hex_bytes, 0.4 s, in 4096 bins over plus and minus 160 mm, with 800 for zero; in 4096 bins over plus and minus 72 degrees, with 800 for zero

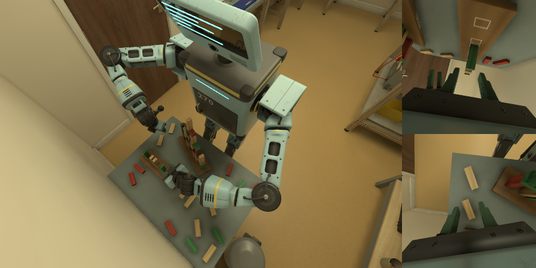R -261 897 548, 9 97 23, 94 -1 -34, 44. L -200 893 307, -60 59 54, -67 -1 -74, 44. Base. Camera 1009, -2 87 50, 100 3 0

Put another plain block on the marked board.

800800800800800800999BD770E4568BEB8891C999800800800
